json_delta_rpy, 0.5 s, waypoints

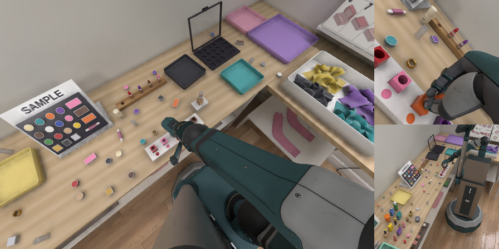R 36 389 69, 5 3 -100, -10 99 2, 4, tips 15 38 124, 21 54 124, 3 60 125. Base. Head 52 69. Camera -25 217 606, 23 28 -93, 78 -62 0

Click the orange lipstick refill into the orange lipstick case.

{"arm": {"position": {"x": -0.5, "y": 0.6, "z": -3.9}, "rotation": {"roll": 0.0, "pitch": 0.1, "yaw": 0.0}, "grip": 0.00, "thumb": {"thumb_x": -1.9, "thumb_y": 13.3, "thumb_z": -4.9}, "index": {"index_x": -0.7, "index_y": -1.0, "index_z": -0.1}, "middle": {"middle_x": 1.4, "middle_y": -12.0, "middle_z": -6.0}}, "base": {"forward": 0.1, "left": 0.0, "turn_left": 0.0}}
